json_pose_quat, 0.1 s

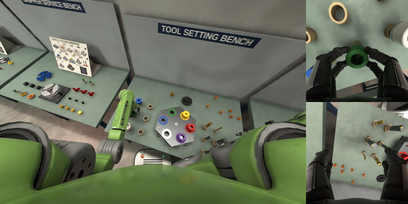R 209 -559 259, 0 0 -100, 0 100 0, 126, tips 18 -74 147, 18 74 147, -18 74 147, -18 -74 147. L 443 160 72, 0 0 -100, -71 71 0, 32, tips 19 24 146, 18 -25 146, -18 -23 145, -18 24 146. Base. Head 0 60. Camera 100 -1 851, 50 0 -87, 0 -100 0
{"right": {"position": [0.209, -0.559, 0.259], "rotation": [0.001, 0.000, -1.000, 0.000], "gripper": 0.126, "thumb": [0.018, -0.074, 0.147], "index": [0.018, 0.074, 0.147], "middle": [-0.018, 0.074, 0.147], "ring": [-0.018, -0.074, 0.147]}, "left": {"position": [0.443, 0.160, 0.072], "rotation": [0.000, 0.382, -0.924, 0.000], "gripper": 0.032, "thumb": [0.019, 0.024, 0.146], "index": [0.018, -0.025, 0.146], "middle": [-0.018, -0.023, 0.145], "ring": [-0.018, 0.024, 0.146]}, "base": [0.000, 0.000, 0.000], "head": [-0.001, 1.048]}

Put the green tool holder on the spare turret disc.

{"right": {"position": [0.208, -0.559, 0.258], "rotation": [0.000, 0.000, -1.000, 0.000]}, "left": {"position": [0.442, 0.160, 0.089], "rotation": [-0.001, 0.382, -0.924, 0.000], "gripper": 0.017, "thumb": [0.018, 0.002, 0.137], "index": [0.018, 0.007, 0.132], "middle": [-0.018, 0.007, 0.132], "ring": [-0.018, -0.007, 0.132]}}
